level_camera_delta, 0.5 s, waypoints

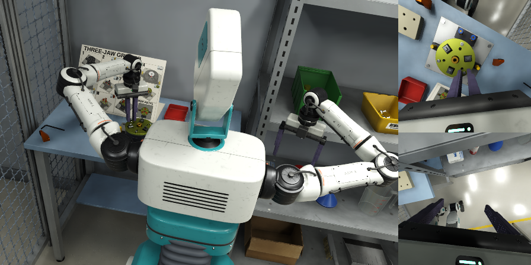R 448 787 997, 0 100 0, 88 0 -47, 128. L -191 868 1272, 0 100 0, -89 0 -45, 16. Base. Camera 969, 7 58 81, 99 -12 0

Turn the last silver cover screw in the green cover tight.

R499499500500500501500 L500501499500477500484 B500500500
